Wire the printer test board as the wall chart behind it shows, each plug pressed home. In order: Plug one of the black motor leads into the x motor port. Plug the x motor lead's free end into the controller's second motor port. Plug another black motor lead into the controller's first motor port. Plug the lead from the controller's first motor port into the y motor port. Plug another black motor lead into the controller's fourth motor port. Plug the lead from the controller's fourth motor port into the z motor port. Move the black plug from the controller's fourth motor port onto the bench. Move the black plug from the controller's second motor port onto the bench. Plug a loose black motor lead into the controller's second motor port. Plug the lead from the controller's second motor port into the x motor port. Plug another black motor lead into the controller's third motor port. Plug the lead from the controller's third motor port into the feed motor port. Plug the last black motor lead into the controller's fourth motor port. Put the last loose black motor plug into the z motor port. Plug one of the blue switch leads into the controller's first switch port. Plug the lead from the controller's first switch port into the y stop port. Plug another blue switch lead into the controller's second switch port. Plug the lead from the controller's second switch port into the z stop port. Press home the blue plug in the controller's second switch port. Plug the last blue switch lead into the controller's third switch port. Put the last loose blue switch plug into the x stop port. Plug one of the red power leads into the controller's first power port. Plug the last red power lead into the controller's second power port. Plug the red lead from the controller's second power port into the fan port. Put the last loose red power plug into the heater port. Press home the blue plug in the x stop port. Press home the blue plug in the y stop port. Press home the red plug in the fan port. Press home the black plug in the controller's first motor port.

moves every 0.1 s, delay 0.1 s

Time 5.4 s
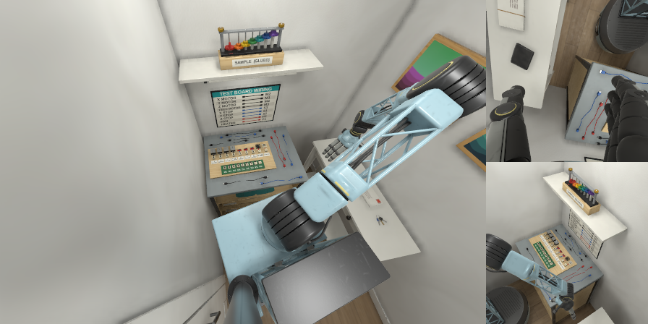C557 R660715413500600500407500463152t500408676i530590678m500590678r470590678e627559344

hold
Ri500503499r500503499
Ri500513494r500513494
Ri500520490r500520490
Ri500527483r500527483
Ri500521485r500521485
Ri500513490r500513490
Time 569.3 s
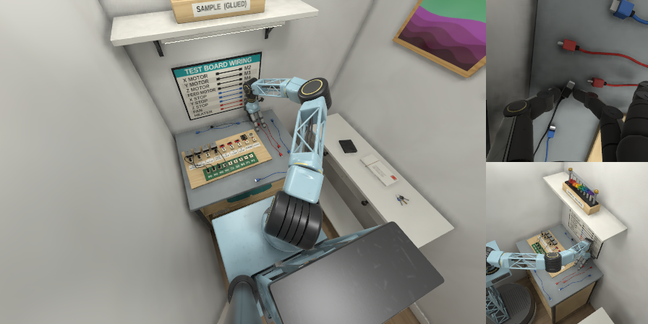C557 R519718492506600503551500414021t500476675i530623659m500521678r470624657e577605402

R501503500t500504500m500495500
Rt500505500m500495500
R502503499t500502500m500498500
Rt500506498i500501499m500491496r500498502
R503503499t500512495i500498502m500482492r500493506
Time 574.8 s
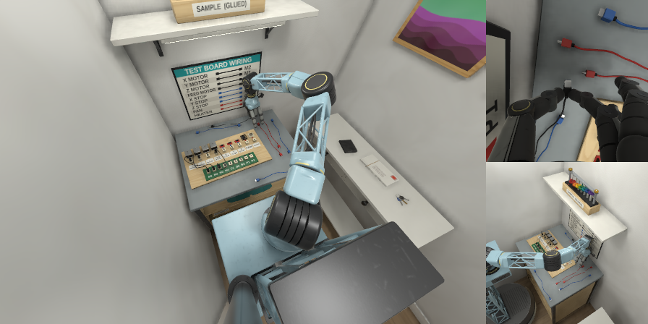C557 R518708489506600503551499414006t500483674i530595676m500512677r470594677e578598400

hold
hold
hold
hold
hold
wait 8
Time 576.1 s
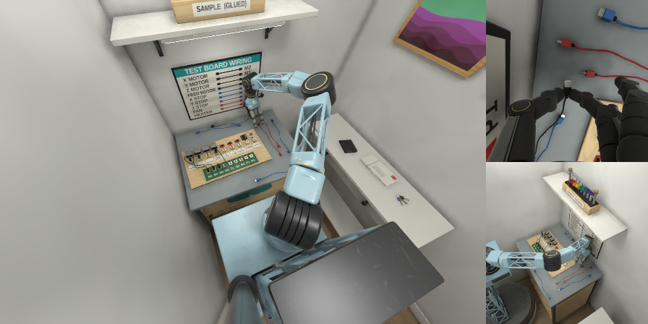C557 R518708489506600503551499414006t500483674i530595676m500512677r470594677e578598400

hold
hold
hold
hold
hold
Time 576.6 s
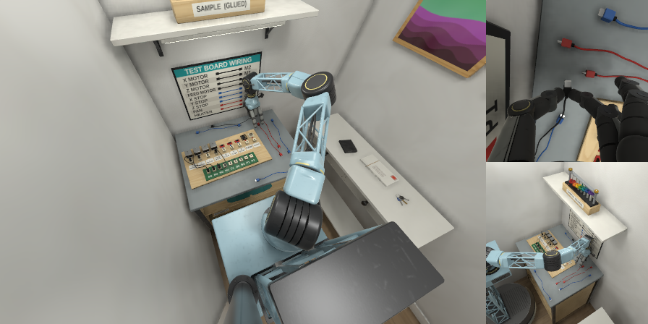C557 R518708489506600503551499414006t500483674i530595676m500512677r470594677e578598400

hold
hold
hold
hold
hold
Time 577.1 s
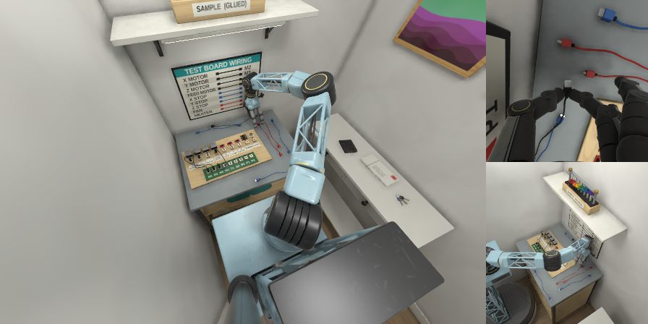C557 R518708489506600503551499414006t500483674i530595676m500512677r470594677e578598400

hold
hold
hold
hold
hold
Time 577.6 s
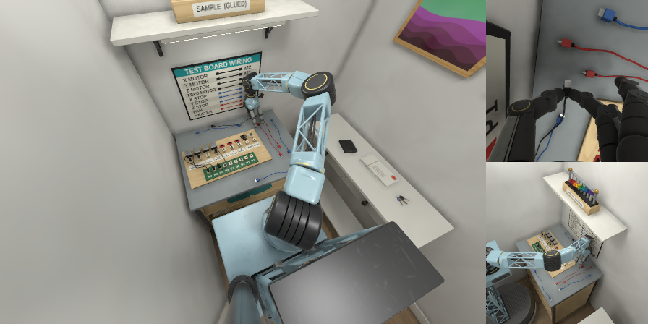C557 R518708489506600503551499414006t500483674i530595676m500512677r470594677e578598400

hold
hold
hold
hold
hold
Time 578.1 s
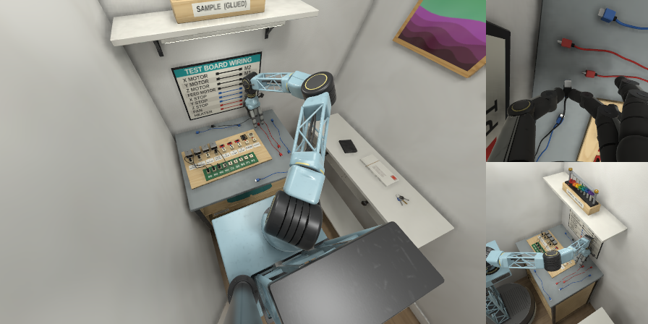C557 R518708489506600503551499414006t500483674i530595676m500512677r470594677e578598400

hold
hold
hold
hold
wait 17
R502502502
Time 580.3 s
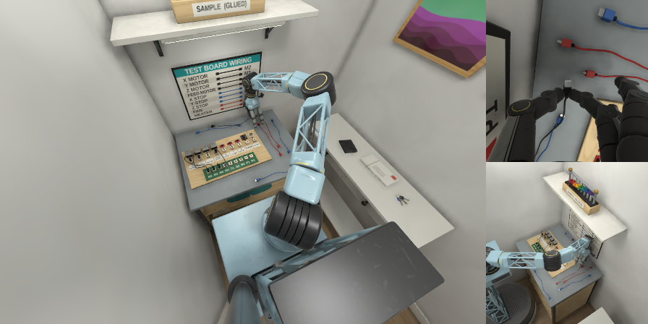C557 R518708489506600503551499414006t500483674i530595676m500512677r470594677e578598400

R504505503
R506509505
R506512505
R505514505
R504513504
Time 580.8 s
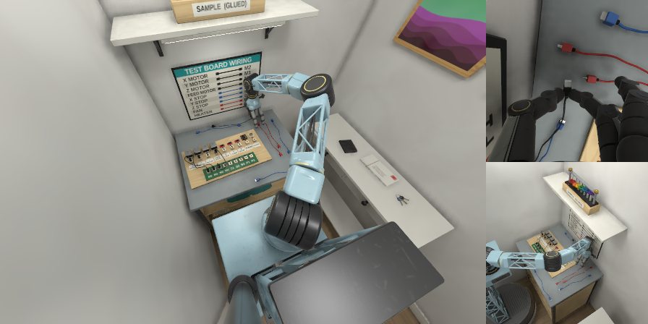C557 R520712491506600503551499414006t500483674i530595676m500512677r470594677e577602401

R503510501
R501507499
R500504499
hold
hold
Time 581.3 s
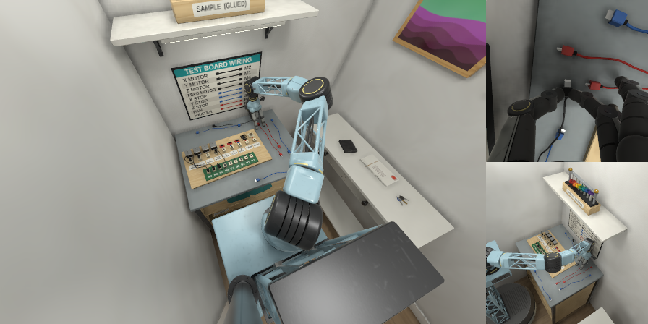C557 R521716492506600503551499414006t500483674i530595676m500512677r470594677e577604401

hold
hold
hold
hold
hold
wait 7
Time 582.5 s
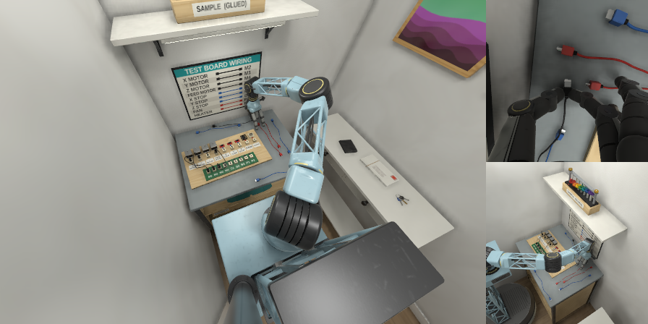C557 R521716492506600503551499414006t500483674i530595676m500512677r470594677e577604401

hold
hold
hold
hold
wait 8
Rm500480491
